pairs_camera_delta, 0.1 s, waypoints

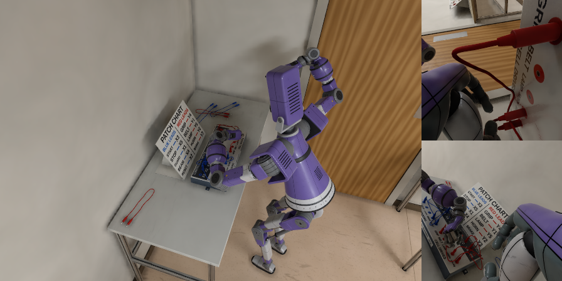R 442 -348 1840, -25 74 62, -93 0 -37, 11, tips 17 28 106, 18 65 108, 6 44 74, -10 40 66. L 165 -50 1989, 16 -29 94, -99 -7 14, 6, tips 15 -31 106, 18 -60 108, 6 -45 64, -10 -43 56. Base. Camera 1466, -1 -71 -70

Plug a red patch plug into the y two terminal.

R: position x=+0 y=+0 z=+0 grip=+1 thumb thumb_x=+1 thumb_y=-1 thumb_z=+1 index index_x=+0 index_y=+0 index_z=+0 middle middle_x=+0 middle_y=+0 middle_z=-1 ring ring_x=+0 ring_y=+0 ring_z=+0 | L: position x=+9 y=-52 z=-35 rotation rx=+0.6 ry=+0.4 rz=-0.1 grip=+5 thumb thumb_x=+2 thumb_y=+2 thumb_z=+1 index index_x=-1 index_y=-6 index_z=+0 middle middle_x=+0 middle_y=+1 middle_z=+9 ring ring_x=+0 ring_y=+2 ring_z=+7 | base forward=+0 left=+0 turn_left=+0.0
